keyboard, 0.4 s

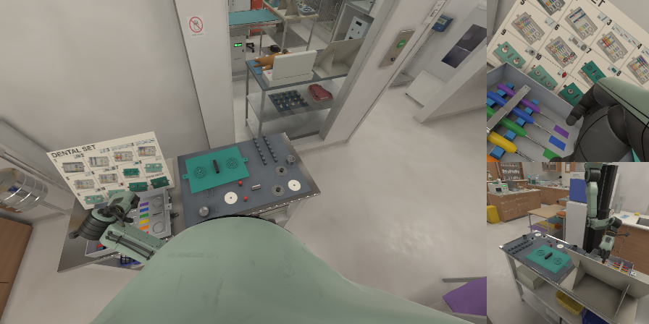R -482 747 264, -5 100 2, -28 -4 96, 35, tips 20 19 148, 20 94 150, 8 52 89, -13 48 79. Base. Camera 1699, 0 82 57, 100 0 0

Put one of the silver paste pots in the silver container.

> d89 w38 x1
